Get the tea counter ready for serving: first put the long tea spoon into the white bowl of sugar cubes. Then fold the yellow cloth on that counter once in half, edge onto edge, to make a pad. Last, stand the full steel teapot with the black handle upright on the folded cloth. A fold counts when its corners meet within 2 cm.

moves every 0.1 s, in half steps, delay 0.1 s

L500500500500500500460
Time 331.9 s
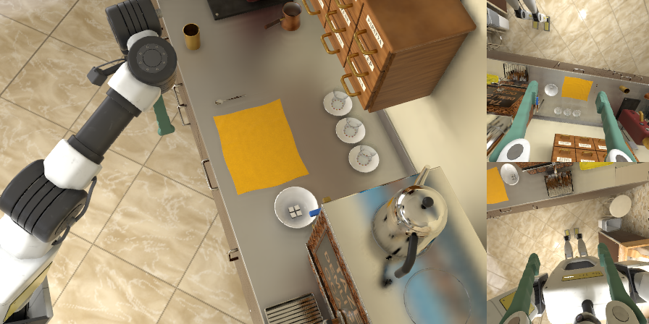C565 R464724256500600500531500405124e456688182 L454732389500600500470500595124e419692320

L490508513500500504460
L476522533501502513460
L457542558500504526460
L438558583500506537460
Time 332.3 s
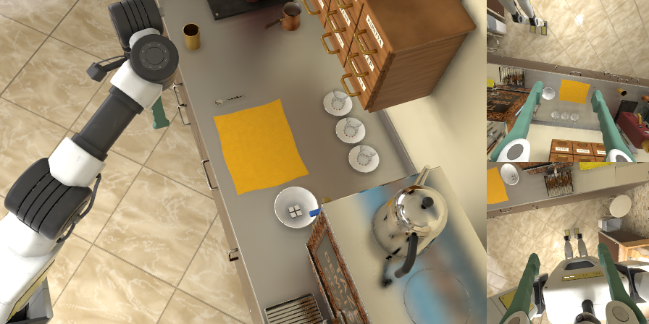C565 R464724256500600500531500405124e456688182 L450735393493600501471497596098e420693322

L425566599501508544460
L416566604501508550460
L405556599497510559466
L396542591493512569500
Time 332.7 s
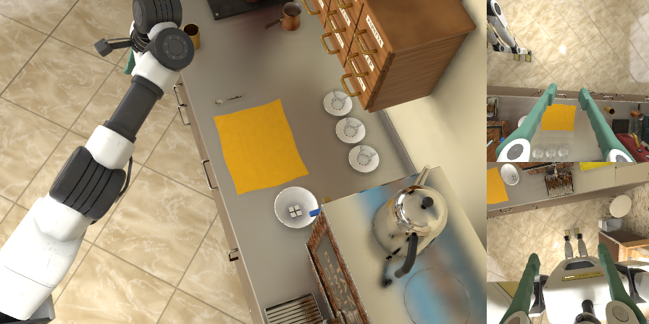C565 R464724256500600500531500405124e456688182 L433749415459591501479489597041e430707334

L399526582489512573500
L412508568484510576500
L423496557481508577500
L438484546478506580500
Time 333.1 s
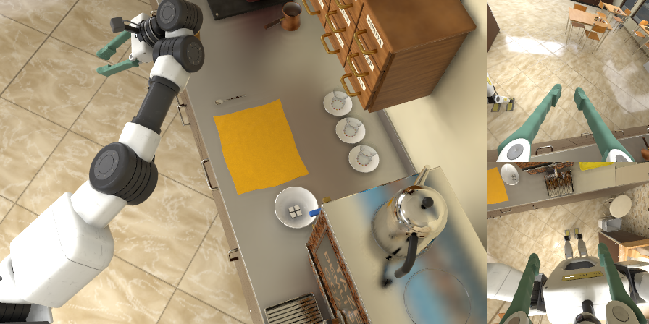C565 R464724256500600500531500405124e456688182 L412753431417556498492492599028e439733349

L455472536475502583500
L473464528471496586500
L495462522467488590500
L517464516464478593500
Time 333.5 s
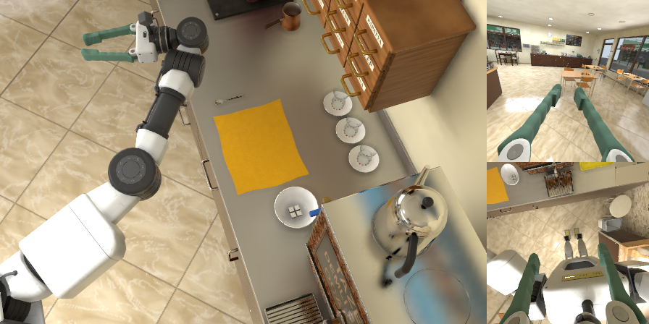C565 R464724256500600500531500405124e456688182 L404746439400496492491508599028e438760361

L539470510466470594500
L552478506472464590500
L556490499481460579500e423558544
L555498497487460568500e431546537
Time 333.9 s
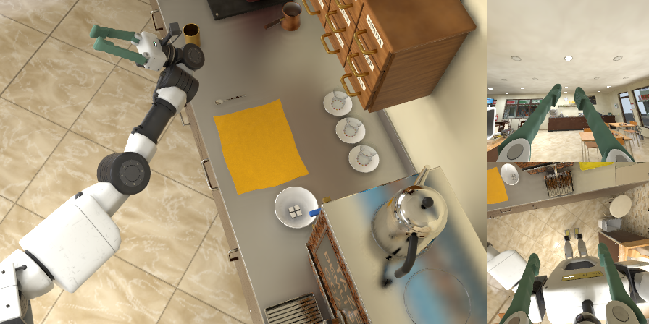C565 R464724257500600500531500405124e456688182 L413741441430432479459515590028e426783371

L554504496493460560500e437538528
L551508497500460554500e434528529
L548512498505460552500e440522525
L546514497507460551500e447520517
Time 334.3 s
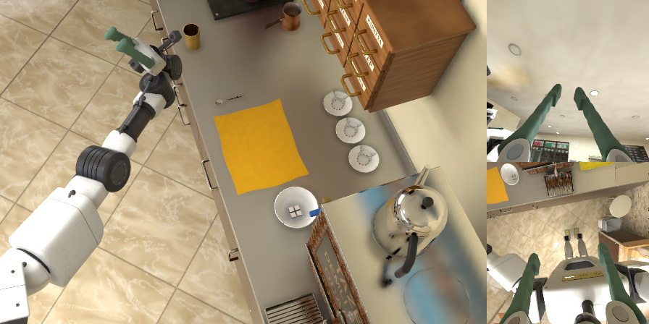C565 R464724256500600500531500405124e456688182 L425742440475409467431493572028e411791378

L543514496513458547500e447504519
L538516496517458542500e442498520
L539522499519460543500e442512515
L539520501524460542500e444504516
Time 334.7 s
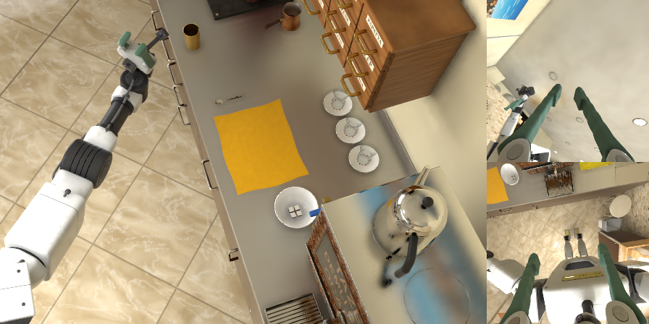C565 R464724256500600500531500405124e456688182 L434746439518412457420461546028e399793382

L535520504528460537500e440490519
L532520507530460536500e435488516
L531524508532460537500e437488515
L530528517536462534500e438474514
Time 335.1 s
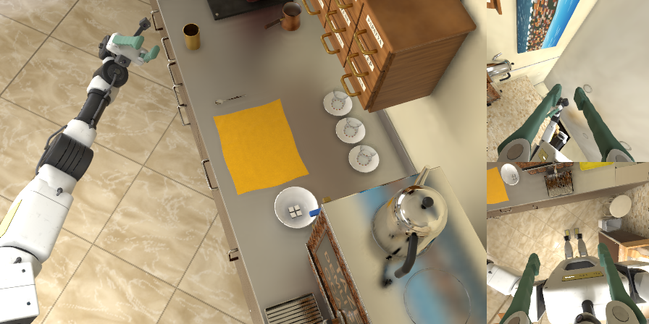C565 R464724256500600500531500405124e456687182 L442751440555433451427433510028e387793386

L530530523536462532500e429468514
L529534529536460532500e423468509
L531544541535460532500e432464507
L534558553531460530500e444462505
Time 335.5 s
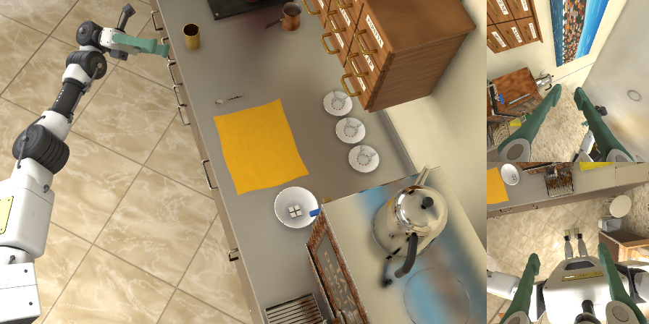C565 R464724256500600500531500405124e456687182 L449758445582463456448420470028e372787388

L536564560529458529500e448466505
L540568562525462530500e463466500
L542576561521466528500e478468500
L543580559519468527500
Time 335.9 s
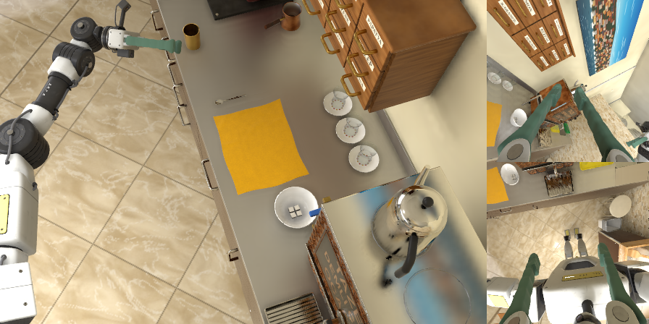C565 R464724256500600500531500405124e456688182 L457773458597489477477421443028e363779389

L539570546516474528500
L536558534514478525500
L530554527512482524500
L528554527512484524500e519482501
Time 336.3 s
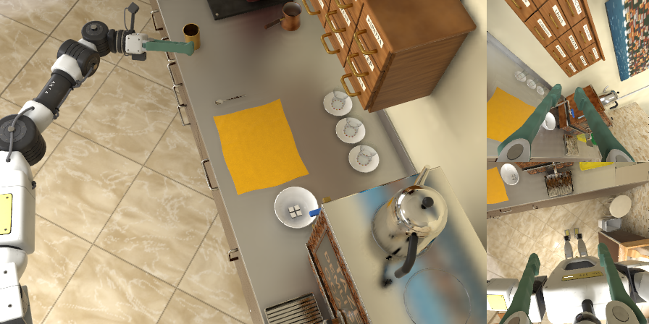C565 R464724256500600500531500405124e456688182 L465788467599509494503427432028e363775389

L530548527515484526500e525482502
L526544521518488529500e527476502
L520540519519490534500e532470500
L518532520519490534500e536468497
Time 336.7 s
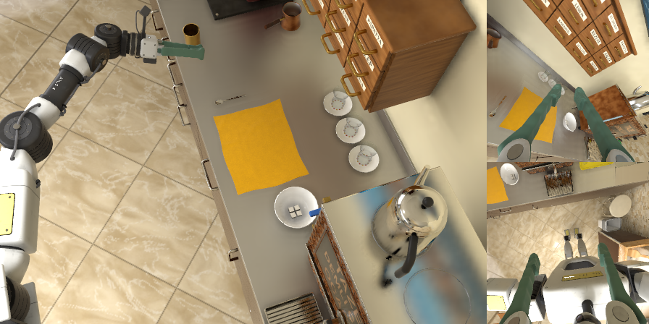C565 R464724256500600500530500405124e456688182 L470799472596529506523439425028e368772390

L517534518519490534500e539474499
L511530520522490537500e541472495
L494516526530490549500e550456495
L475496529537492558500e557444489
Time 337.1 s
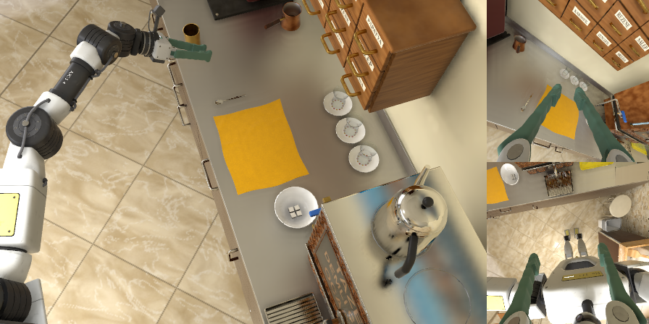C565 R464724256500600500531500405124e456688182 L472806477584551520543461419028e376765389

L467486523534494555500e548446489
L468482519526496543500e535454488
L477486514515496528500
L489494506505498513500
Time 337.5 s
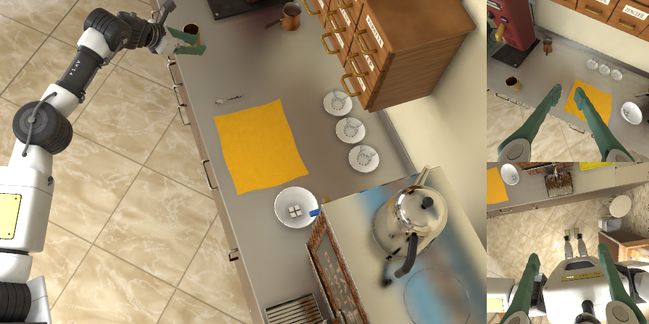C565 R464724256500600500531500405124e456687182 L466802482561571536554497416028e385755387

hold
L502502501
hold
hold
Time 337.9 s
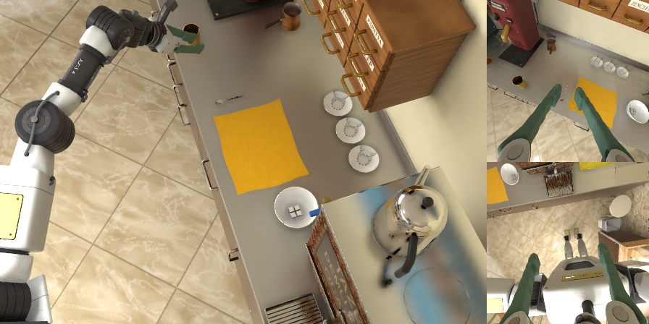C565 R464724257500600500531500405124e456687182 L465802482558572538554500416028e387753387

hold
L503500499
hold
hold
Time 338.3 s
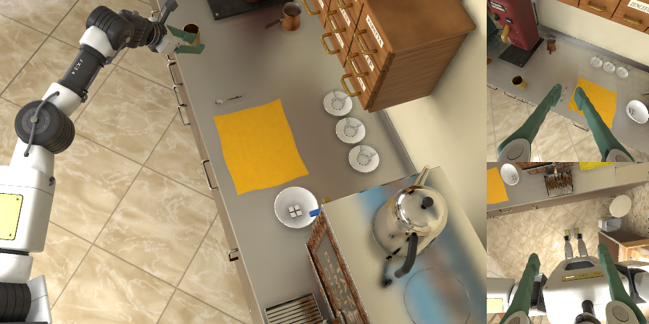C565 R464724256500600500531500405124e456687182 L465802482558572538554500416028e387753387

hold
hold
R502508501e506508502 L500508500e492510503
R506518502499500502500e514518503 L500520500e493522506
R511532505498500504500e524530505 L499532502499500502500e494532508
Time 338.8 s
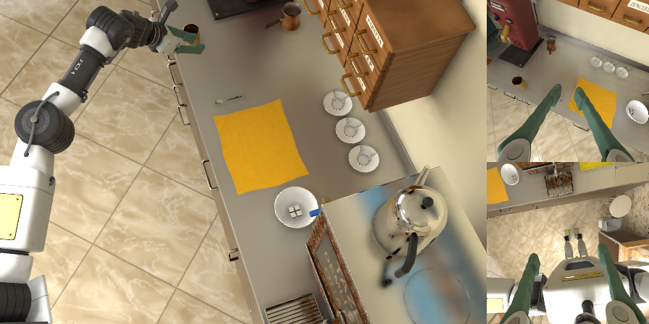C565 R464725256500600500531500405124e456688182 L466803482558572538554500416028e387753387

R520548508500500506500e532544507 L504534502e494538508
R530570510498500510500e547562513 L502540501e492550510
R537580511497500512500e551570517 L502542501500500500500e489556511
R536588513495500513500e549572518 L500548500e489558511
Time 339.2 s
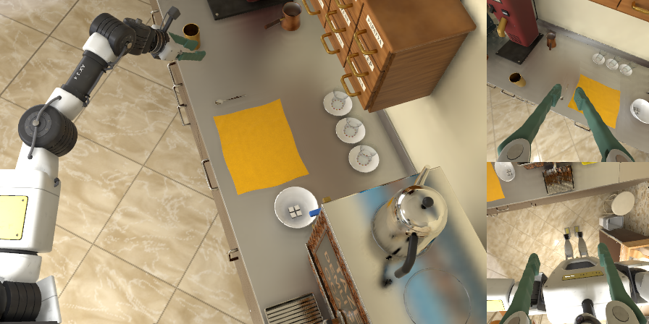C565 R469736258495600499531501405124e464698184 L466812482557573537554500416028e386762389

R532594511495500511500e547572517 L500550500e490560509
R525580508496500509500e538566513 L497544501e493554508
R521568507499500508500e532562511 L500540500e493550506
R517564505500500506500e529560510 L501538498e496550505
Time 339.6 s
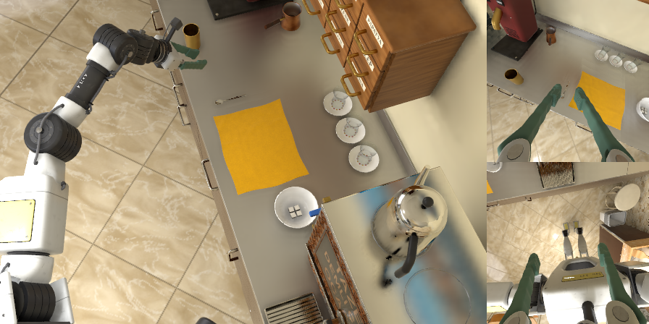C565 R476755260486599496531500405124e474713188 L466822482557573537554501416028e384775391

R516564504498500506500e527558509 L501538498e496550505
R513558505498500506500e522554509 L500536500e498546504
R513554505498500506500e521552507 L499536502e498544504
R511552505498500506500e517550505 L499536502e498544504
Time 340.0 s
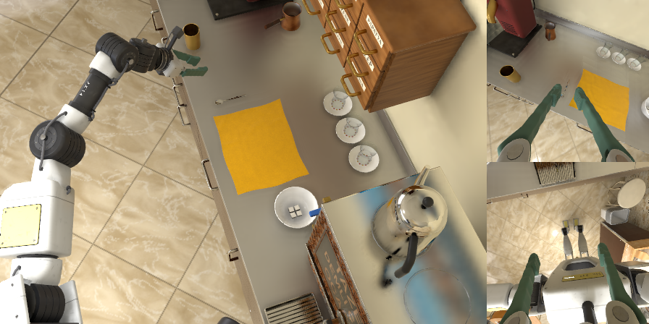C565 R480769261481598495530501405124e480726189 L466831482557573537554500416028e383786392

R512554503498500504500e519552506 L500538500e497546503
R512554503498500504500e517552505 L501538498e497546503
R511556505498500506500e517552505 L500538500e497548503
R511556505e517552505 L500542500e497548503
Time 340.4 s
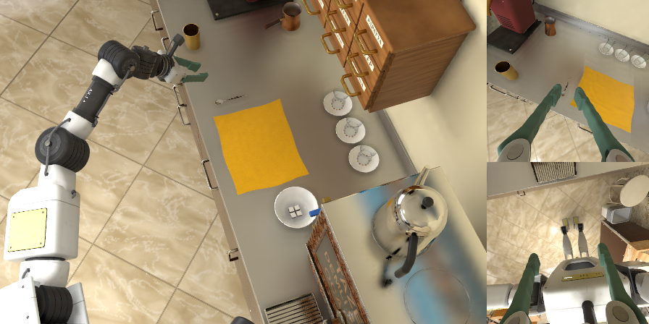C565 R482781262478597493531501405124e484738191 L466839482557573538554500416028e383796392

R509552504498500504500e517550505 L500542500e497546503
R507548503498500504500e516546504 L500536500501500498500e497544503
R508546501500500504500e514544503 L500536500e497542503
R508548501498500504500e514546503 L500538500e499542502
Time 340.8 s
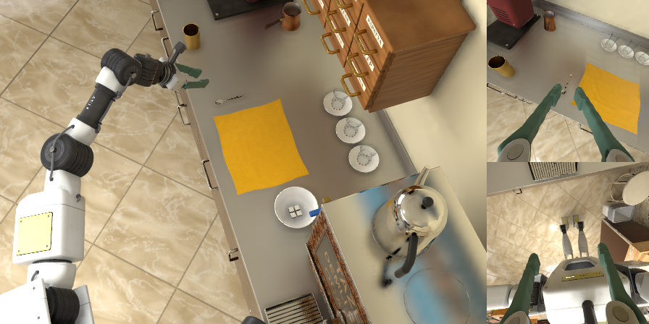C565 R485793263474596492530500405124e487749192 L466848482558573538555500416028e382806393

R510552502498500504500e513548505 L500540500e499544502
R509552504498500504500e515550506 L500542500e499546502
R509550504498500504500e516548504 L500542500e499546502
R509548504e513546505 L500540500e499544502
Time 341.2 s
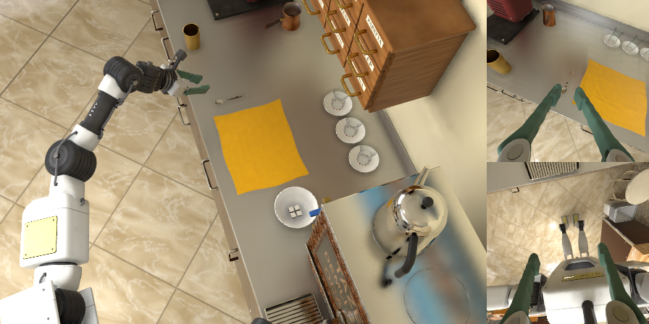C565 R487804264472595491530500405124e490759193 L466857482558572538554500416028e382816394

R509548504498500504500e513548505 L500538500e499544502
R509552504e517552505 L500540500e501546503
R511554505500500504500e517552505 L500544500e499548502
R512554503500500504500e516550504 L502544501e499548502
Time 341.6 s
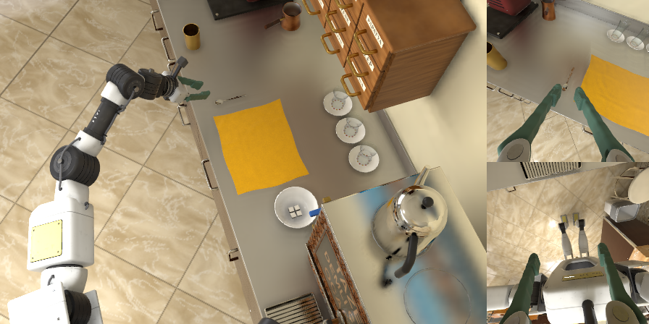C565 R489815264469595491530500405124e494770194 L465865482558572538554500416028e381826394

R512552503498500504500e516550504 L500540500e501548503
R509548504498500504500e515550506 L498534499e501546503
R507538503e514546503 L498528499e506544502
R506528500499500502500e510534502 L500520500e506534502
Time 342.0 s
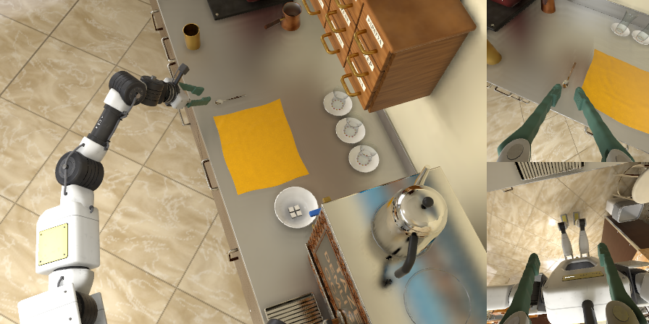C565 R491826265466594490530501405124e497781195 L465874482558572538554500416028e381836395

R504518500e506518502 L500512500e502520501
L500502500501500498500e500510500
Le500502500
hold
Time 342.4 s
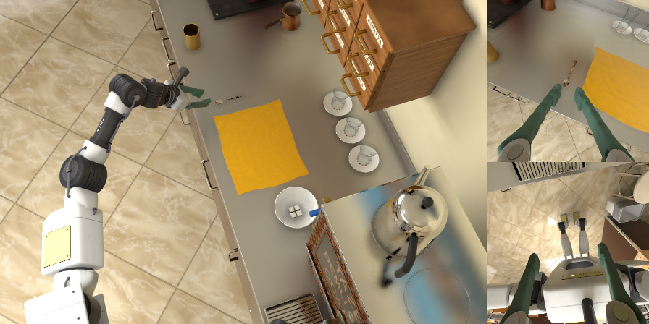C565 R492830265465593490530501405124e499786195 L465877482558572538554500416028e382841395

hold
L513516510499502502500
L524526516498504504500
L524524514497504503500
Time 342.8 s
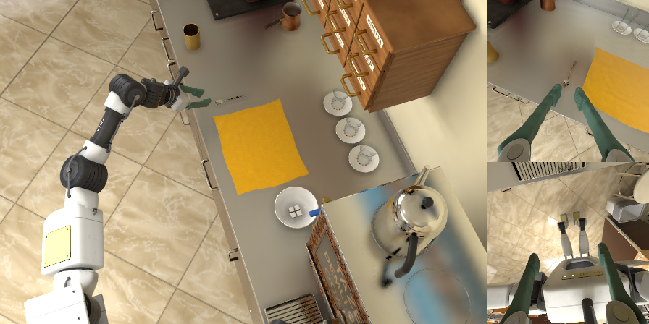C565 R492830265466593490530501405124e499786195 L466878483558572537554500416028e384841395

L513516510
L507508505499500502500
L507506505501500503500
L508510506499502502500
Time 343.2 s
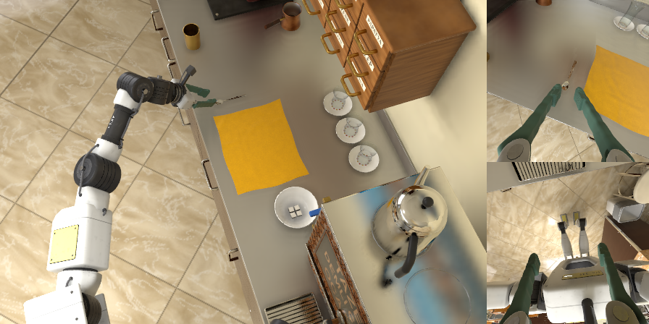C565 R492830265465593490530501405124e499786195 L470882485558574535552499415028e393839395

L510510506499502502500
L508510506
L510516502499502502500e535484495
Re499500497 L509516504e551476491
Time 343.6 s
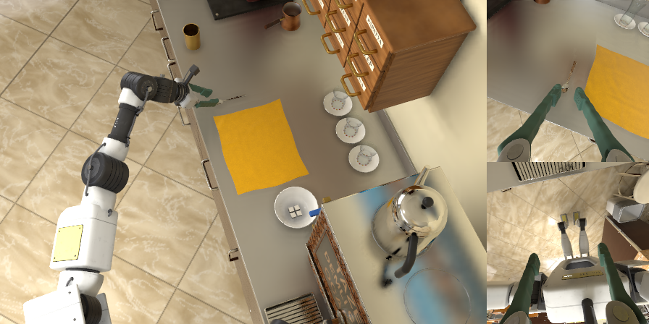C565 R492831265465593490530501405124e499786195 L472883486557574534551500414028e399837394

L508508506e555474488
L505500513e539484490
L512496513502498501500e518492494
Re498496499 L507504509499500502500e512498496
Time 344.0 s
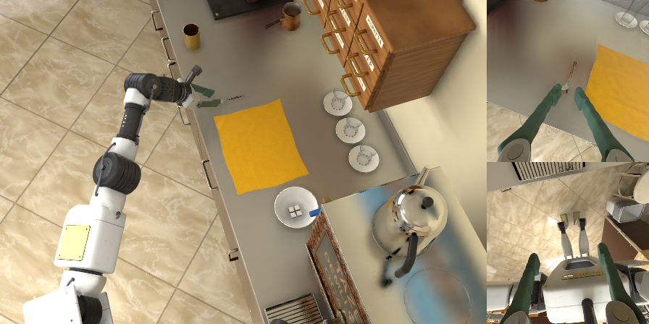C565 R492831265465593490530501405124e499786195 L474885487558575534551500414028e409832392

L506512507497504503500
Re502508501 L511518509e526506494
L515530511496504505500e537522494
L514528512495506507500
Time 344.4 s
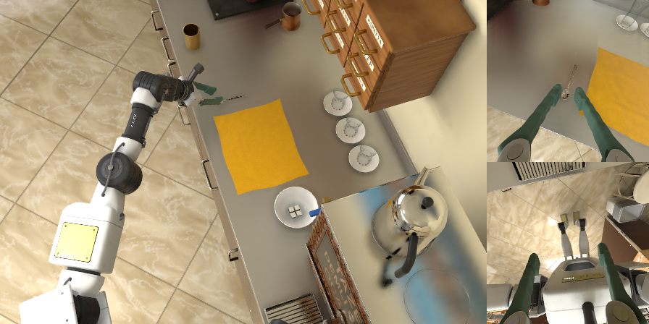C565 R492830265466593490530501405124e499784196 L476886489558574534550501414028e412831391

L518512514
L514518508495506507500
L511528505495506507500
L513536505
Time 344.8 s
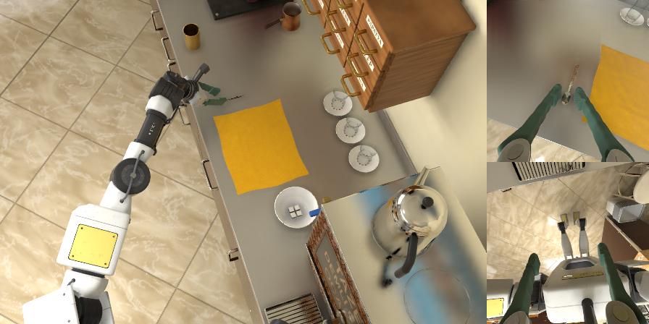C565 R492830265466593490530501405124e499786195 L479890491556576531548500413028e418836390

L508532507
L501522507
L499514502
hold
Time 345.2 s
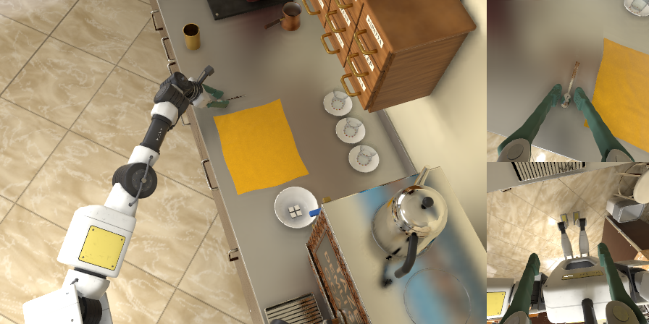C565 R492830265465593490530501405124e499786195 L481896492556578529547500412028e420841390

R502502505
hold
L499514502499500502490
hold
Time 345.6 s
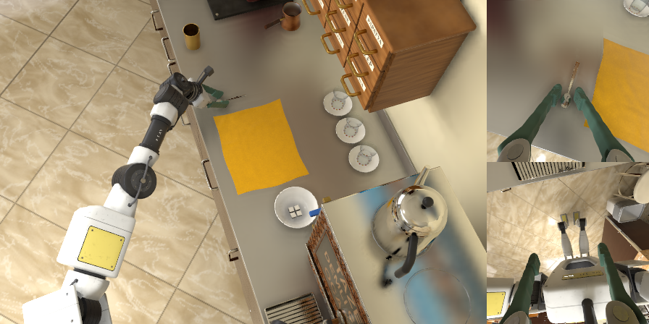C565 R492830265465593490530501405124e499786196 L481896492556577530547500412028e420841390

hold
hold
L499514502500500500497
hold
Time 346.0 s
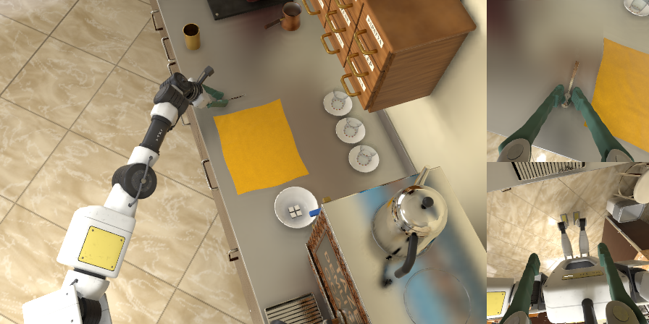C565 R492830265465593490530501405124e499786196 L480896492556578530547500412018e420841390

hold
L499512502497500501496
L499512502497500501509
hold
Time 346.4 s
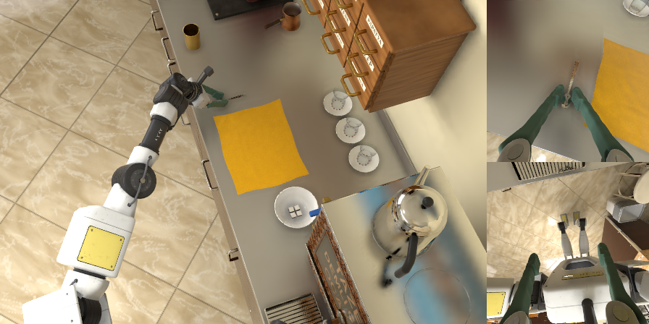C565 R492830265465593490530501405124e499786196 L480896492556577529546500411017e419841390

hold
hold
hold
L484512498e477484508
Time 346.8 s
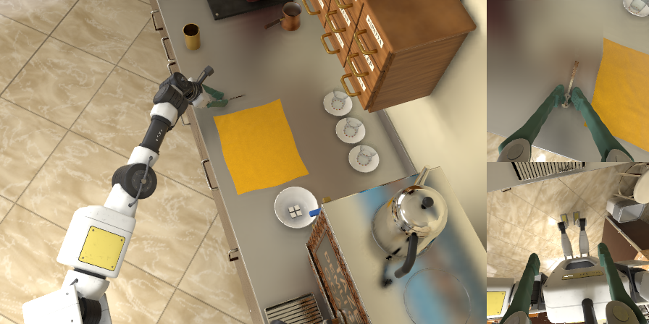C565 R492830265465593490530501405124e499786196 L480896492556578529546500411017e420841390

L467514491e448468515
L449514483e416466520
L439514475e397480520
L435512473e389498517
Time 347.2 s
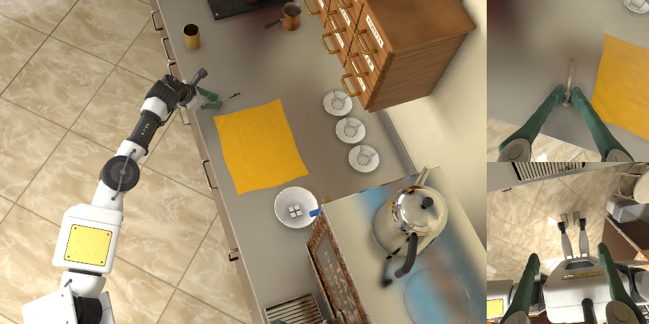C565 R492830265465593490530501405124e499786196 L474896489556577530547500412018e410835392

L437512474e393510512
L439510475e406520509
L441510476e424522501
L452508480e445518501
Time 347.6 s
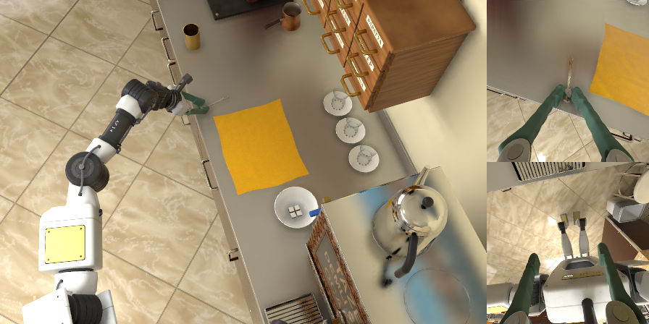C565 R492831265465593490530501405124e499786195 L462896484556577530547500412018e387837395

L464506487
L479506493
hold
hold
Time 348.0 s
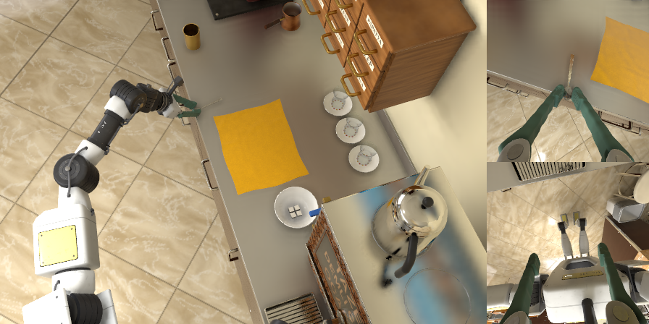C565 R492830265465593490530501405124e499786196 L456896482556577529547499412018e378839395

hold
L497504501501500503510
L499504502501500503508
L506506507497502507500
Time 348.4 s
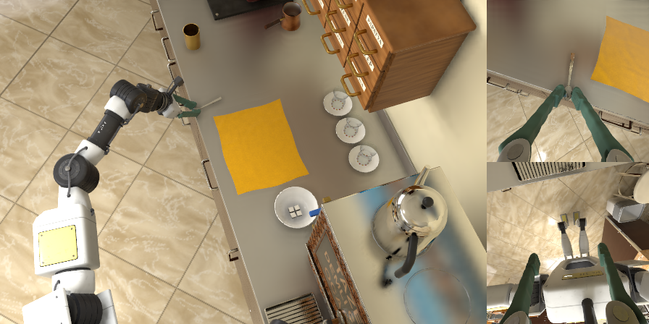C565 R492831265465593490530501405124e499786196 L456896482556578529547500412018e378839395

L513510510493502512500
L525516508492502514500
L524512510495500511500
L523508512
